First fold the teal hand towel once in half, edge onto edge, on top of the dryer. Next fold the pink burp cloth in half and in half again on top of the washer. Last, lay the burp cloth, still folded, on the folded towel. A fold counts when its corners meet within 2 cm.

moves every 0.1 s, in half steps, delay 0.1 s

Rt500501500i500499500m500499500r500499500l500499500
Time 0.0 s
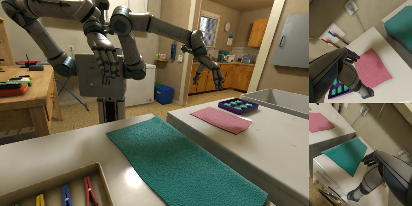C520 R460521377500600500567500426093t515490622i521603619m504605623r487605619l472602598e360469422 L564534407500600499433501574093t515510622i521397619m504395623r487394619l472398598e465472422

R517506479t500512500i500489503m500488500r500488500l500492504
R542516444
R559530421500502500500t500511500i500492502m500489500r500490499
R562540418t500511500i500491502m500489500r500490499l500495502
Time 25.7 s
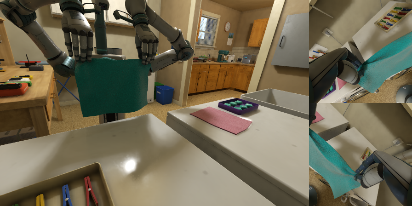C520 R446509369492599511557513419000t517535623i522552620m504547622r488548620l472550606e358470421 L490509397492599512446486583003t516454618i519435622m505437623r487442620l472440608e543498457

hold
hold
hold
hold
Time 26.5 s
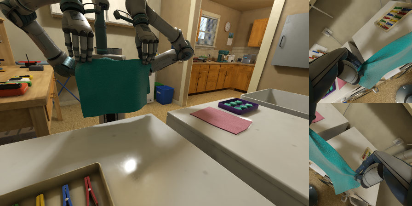C520 R446510369492599511557514419000t517535623i522552620m504548622r488548620l472550606e358470421 L490509397492599512446485583003t516454618i519435622m505437623r487442620l472440608e543498457

R504528491 L502532493498500499500
R507536486498500499500e500504494 L507538488
R508536484 L509536485496500499500
R508532484497500497500 L511534485495500497500
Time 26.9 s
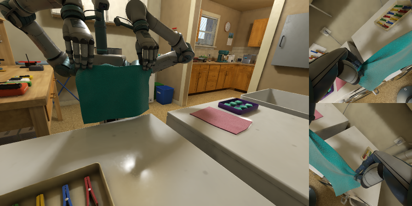C520 R447516366492599510557513419000t517536623i522552620m504548622r488548620l472550606e358471420 L491516395493599511446487583003t516454618i519435622m505437623r487442620l472440608e545501456

R512532481497500497500 L512532481495500497500
R513530476495500497500 L513530476497500497500
R516526473495500497500 L515526476495500497500
R516524473495500495500 L516524473493500498500i501522493
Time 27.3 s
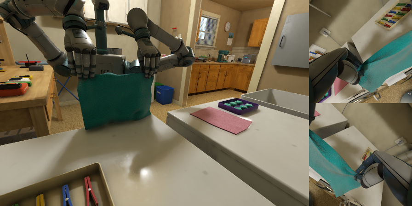C520 R450522362494600508557509418000t517536623i522552620m504548622r488548620l472550606e359472417 L494522390495600508446490583003t516454618i519435622m505437624r487442620l472440608e547506456

R516520473493500496500 L516520473493500498500
R517514471493500496500 L518514473495500495500
R517510471495500497500 L517510471495500495500l500501500
R516506471495500497500 L516506471495500497500m500516494
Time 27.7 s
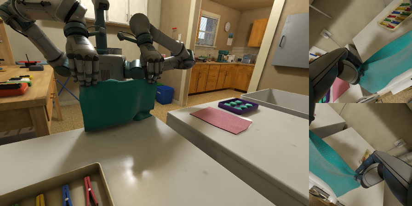C520 R454526355497600503557504418000t517536623i522552620m504548623r488548620l472550606e362474413 L498526384498600504445496584003t516454618i520435623m505437624r487442620l472440608e548510455

R515504476 L515502476496500499500
R509500485 L509500487
Lt504473483r500502500
hold
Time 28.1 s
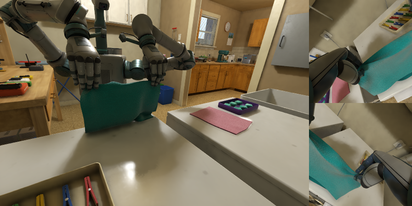C520 R456527351498600502557503418000t517536623i522552620m504548623r488548620l472550606e365476411 L500527380499600502445498584003t516454618i520435623m505437624r487442620l472441608e548511454

R498500500500500498500
Li500523493
R500500500
Lt504472482
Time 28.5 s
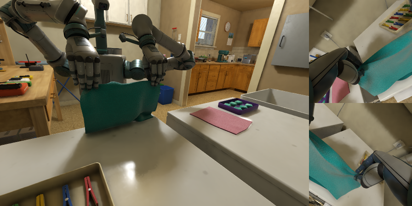C520 R456527351499600502557502418000t517536623i522552620m504548623r488548620l472550606e365476411 L500527380499600502445498584003t516454618i520435623m505437624r487442620l472441608e548511454

Lm500517493l500501500
Lr500502499
L500500498
R500500492 L500498490500502500500i500523492
R500498484 L501498481
R501500479498500500500 L503498479498502499500
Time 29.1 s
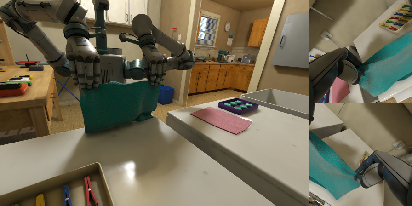C520 R456527351499600502557502418000t517536623i522552620m504548623r488548620l472550606e365476411 L500527379499600502446498584003t516455618i520436623m505438624r487443620l473442608e548510454

R501500481 L501500479t505471482
R500498484 L501500481
R500498485500502498500 L502498483
R500500490 L501498489
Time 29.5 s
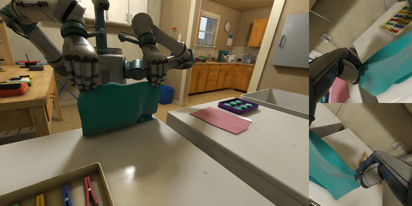C520 R457526347499600501557501418000t517536623i522552620m504548623r488548620l472550606e367477409 L501527375500600501446499584003t516454618i520435623m505438624r487443620l473442608e547509452

hold
R500500500
hold
hold
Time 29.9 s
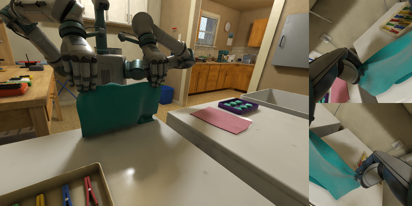C520 R457526345500600501557501418000t517536623i522552620m504548623r488548620l472550606e367478409 L501526373500600501446499584003t516454618i520435623m505438625r487443620l473442608e547509451

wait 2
R500508498 L500510500
R500518494500498500500 L502518500
R502524491 L503524497
R501526489e505504497 L505526495
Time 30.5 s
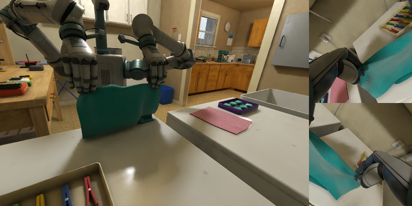C520 R457528345500600500557501418000t517536623i522552620m504548623r488548620l472550606e367479408 L501528373500600501446499584003t516454618i520435623m505438625r487443620l473442608e547509452

R501526489 L504524493498498500500
R503522489 L506520492
R505520486 L506520490
R505518486 L508518490
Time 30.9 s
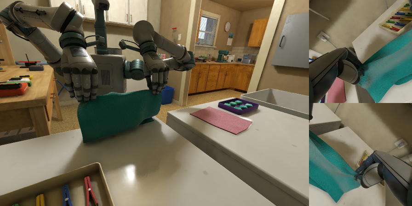C520 R457533343500600501557501418000t517536623i522553620m504548623r488548620l472550606e368480407 L502533372499600500446500584003t516454618i520435623m505438625r487443620l473442608e548512452

L506510492
hold
hold
hold
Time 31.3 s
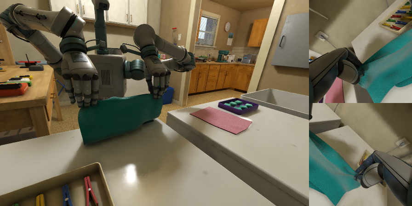C520 R458536341500600501557501418000t517536623i522552620m504548623r488548620l472550606e369481405 L503536370499600500446499584003t517454618i520435623m505438625r487443620l473442608e548513452

R500500498
hold
hold
L500500502
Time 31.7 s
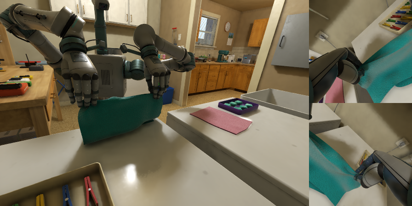C520 R458536341500600501557501418000t517536623i522553620m504548623r488548620l472550606e369481405 L503536370499600500446500584003t517454618i520435623m505438625r487443620l473442608e548513452

hold
R501500498 L501500496
R502502491 L505502486500502500500
R503502487500502500500 L508502482502504500500
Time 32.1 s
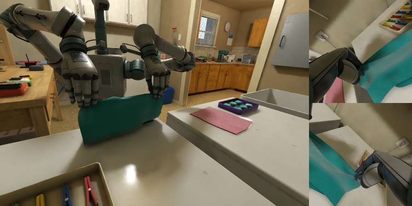C520 R458536341500600501557501418000t517536623i522553620m504548623r488548620l472550606e370481405 L503536370500600500446500584003t517454618i520435623m505438625r487443620l473442608e548513452

R505502486500504500500 L508502482502504500500
R505502488500504500500 L508502482500504500500
R503502489500504500500 L508502482
R503502487500504500500 L508502482500504500500
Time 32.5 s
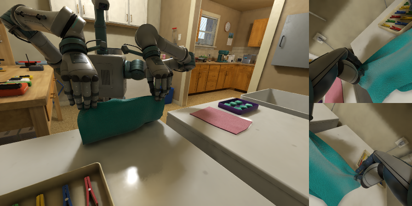C520 R459537338500600501555501417000t517536623i522552620m504548623r488548620l472550606e372482404 L505537365500600501448499586003t517454618i520435623m505438625r487443620l473442608e547512450

R503504487 L506502482e500506492
R502502491499502502500 L505502486
hold
L502498500
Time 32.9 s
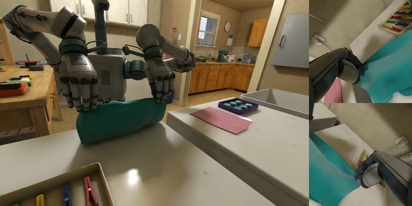C520 R460537335499600501554501416000t517536623i522552620m504548623r488548620l472550606e374483404 L506537362500600501450499586003t517454618i520435623m505438625r487443620l473442608e547513449

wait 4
R500500500
hold
hold
R497484511502498500500 L496482517500498500500
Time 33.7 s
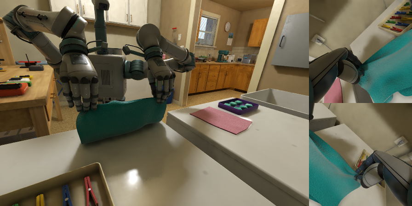C520 R460537335499600500553501415000t517536623i522552620m504548623r488548620l472550606e374483404 L506537362500600501450499586003t517454618i520435623m505438625r487443620l473442608e547513449

R492466525501494498500 L490464535500496500500
R488454536501494498500 L485454545500494500500
R485452539502496500500 L481452548500494500500
R481452538 L480452544
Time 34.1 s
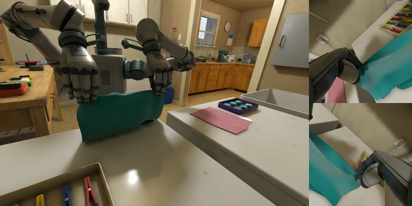C520 R459531340500600501556501417000t517536623i522552620m504548623r488548620l472550606e371481406 L504531368499600501448499585003t517454618i520435623m505438625r487443620l473442608e547511451

R479452540 L480452542502500501500
R474450544502500501500 L476452543
R468452547 L472454546
R465462550503500503500 L471462549504498499500t504471481
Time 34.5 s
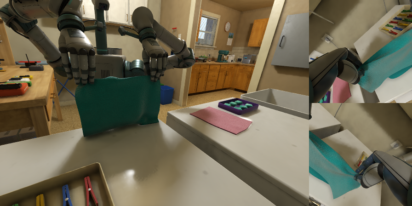C520 R454521349500600502556502417000t517536623i522552620m504548623r488548620l472550606e364476412 L499521378498600501447498585003t517454618i520435623m505438625r487443620l473442608e546507453

R464472554e464478536 L468474553506498500500
R464482554505500505500e466482535 L468484555507500504500e494480508
R466490554510500506500e470488528 L470490555510500506500e497488505
R468494551512498507500e473492525 L472494552512500505500e495488503
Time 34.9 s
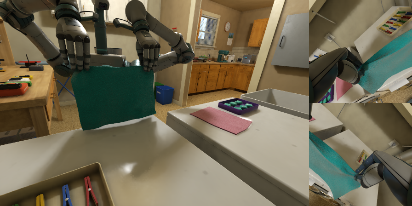C520 R448515359498600503556503417000t517536623i522552620m504548623r488548620l472550606e357472419 L493515388498600503447496584003t517454618i520435623m505438625r487443620l473442608e545502455

R468496547513498509500e478496520 L473496548512500505500e493486506
R471506542513500509500e479504507 L474504544514498507500i500524492l500501500
R474516537513500509500e481510497 L479516538515498509500
R482530525512500507500e487512491 L486532526512500507500
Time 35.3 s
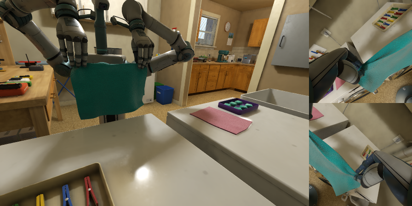C520 R440514371493599512556514418000t517536623i522552620m504548623r488548620l472550606e351471423 L485514400492599512447486584003t517455619i519436623m505438624r487443620l473442608e544499456

R489540513510500506500 L492542516510500506500
R495548505505500505500 L498546507507500502500e510528491
R498548500503500503500 L500548502
R500548498 L502550500502500501500
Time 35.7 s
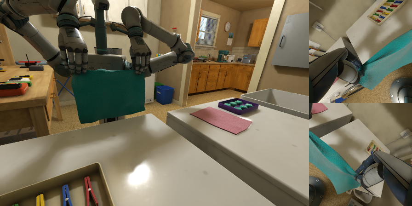C520 R438520375489598518555521420000t517535623i522552620m504548622r488548620l472550606e349473421 L483520404488598517448479583003t516455619i518436623m505438624r487443620l473443608e545503456

R500552494 L503550495
R505552486 L507550488500500500500
R511548479498500499500 L514548480498500499500
R518540467495500497500 L521540468496500499500
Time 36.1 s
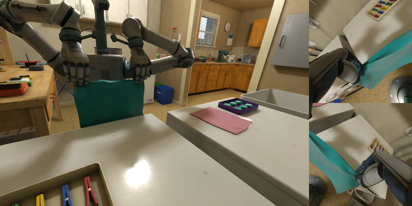C520 R438532374488597519555522420000t517535623i522552620m504548622r488548620l472550606e349475418 L483532403488598518448478582003t516455619i518436623m505438624r487443620l473443608e547509456

R524532457495500497500 L525532459495500497500
R529524450493500496500 L529524451493500496500
R530518447492500494500 L532518447491500496500
R532512445490500494500 L534512446490500494500
